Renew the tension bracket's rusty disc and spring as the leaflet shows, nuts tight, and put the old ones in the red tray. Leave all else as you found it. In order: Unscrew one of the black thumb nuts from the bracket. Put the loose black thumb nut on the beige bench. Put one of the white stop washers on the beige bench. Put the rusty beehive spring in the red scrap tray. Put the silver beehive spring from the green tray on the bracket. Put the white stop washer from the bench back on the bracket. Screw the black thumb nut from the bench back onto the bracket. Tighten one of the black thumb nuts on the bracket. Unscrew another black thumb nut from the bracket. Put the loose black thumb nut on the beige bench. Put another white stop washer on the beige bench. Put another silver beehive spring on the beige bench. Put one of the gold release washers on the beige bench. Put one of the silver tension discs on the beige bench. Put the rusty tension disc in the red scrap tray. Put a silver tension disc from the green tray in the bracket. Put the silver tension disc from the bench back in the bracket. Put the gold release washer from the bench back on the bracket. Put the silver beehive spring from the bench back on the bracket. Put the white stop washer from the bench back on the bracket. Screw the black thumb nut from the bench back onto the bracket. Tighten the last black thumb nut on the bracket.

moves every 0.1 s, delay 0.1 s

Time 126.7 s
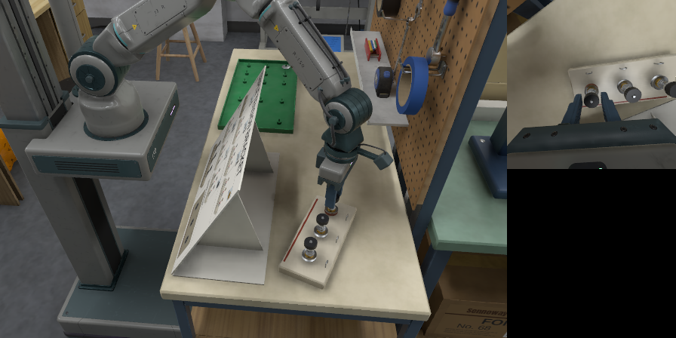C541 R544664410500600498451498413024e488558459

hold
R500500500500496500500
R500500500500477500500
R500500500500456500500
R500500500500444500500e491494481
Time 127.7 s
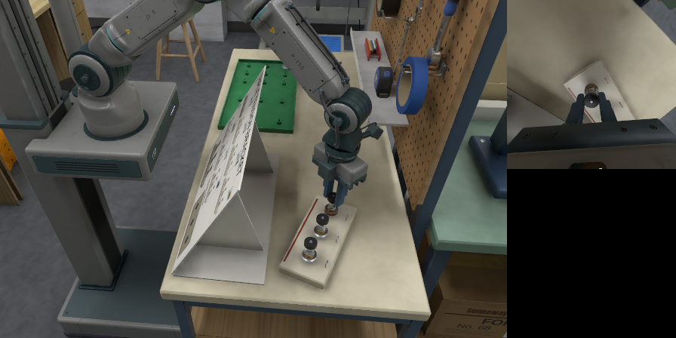C541 R544664410501600499567498426024e483555449

R500500499500442500500
R500500499500442500500
R500500499500442500500e491499479
R500500499500441500500
R500500499500441500500
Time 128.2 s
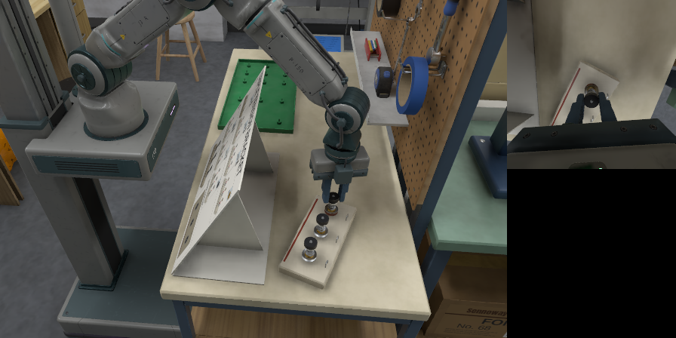C541 R544664411502600501595498531024e478554438

R500500499500442500500
R500500499500442500500
R501500499500442500500
R501500499500441500500
R501500499500441500500
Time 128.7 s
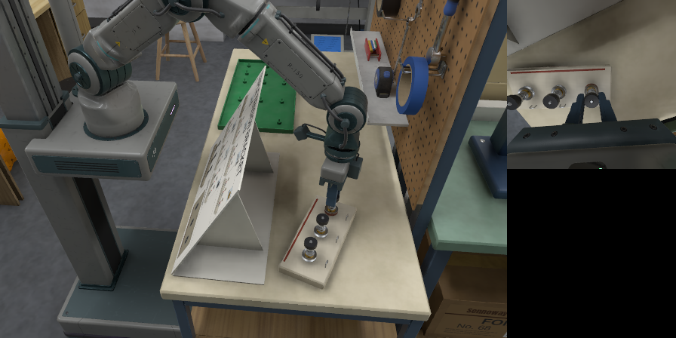C541 R544664411500600502521499598024e474555430

R501500499500442500500
R501500499500442500500e491508480
R501500499500442500500
R501500500500441500500
R501500500500441500500
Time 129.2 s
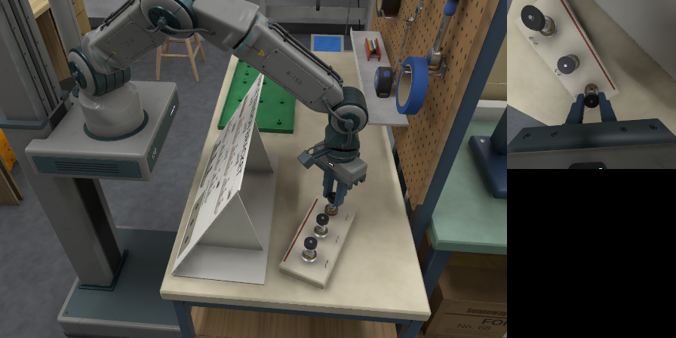C541 R544664411499600501426499567024e470559421

R501500500500442500500
R501500500500442500500
R500500500500441500500
R500500500500441500500e493513482
R500500500500442500500
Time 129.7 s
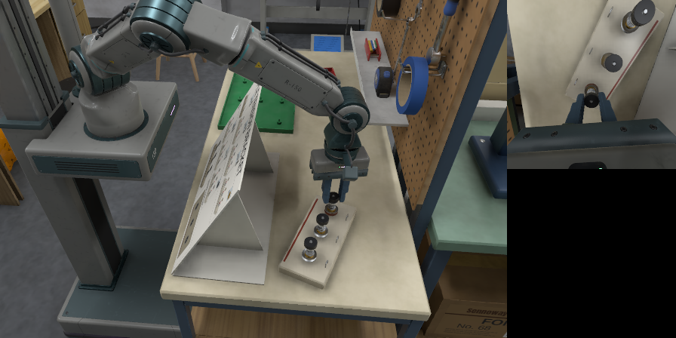C541 R544664410499600499405498469024e466564412

R500500500500442501500
R500500500500442501500
R500500500500441500500
R500500500500445500500
R500500500500465500500e497510491
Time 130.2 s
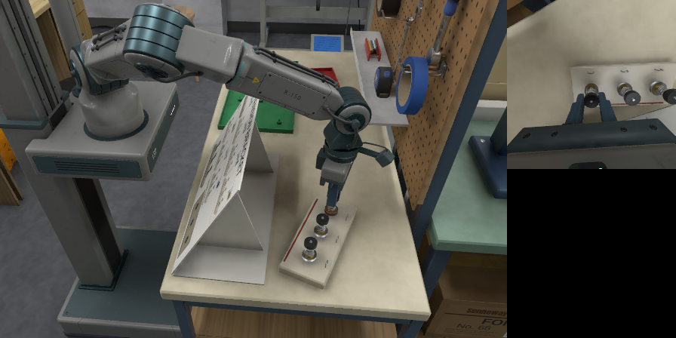C541 R544664410500600498469498405024e464569407

R500500500500486500500
hold
hold
R500500500500501500515
R500500500500500500510
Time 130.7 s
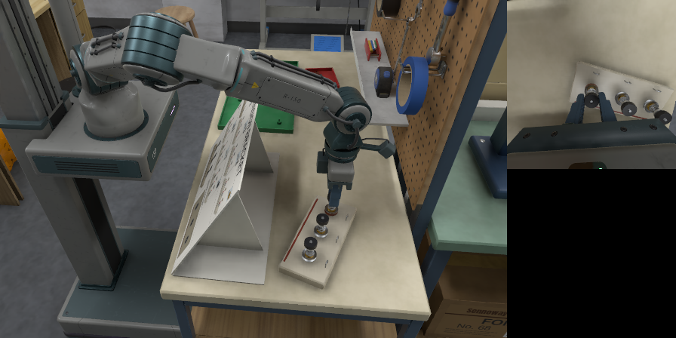C541 R544664410500600498490498401024e463571404

R500500500500500500500
hold
R500500500500504500500
R500500500500523500500
R500500500500545500500
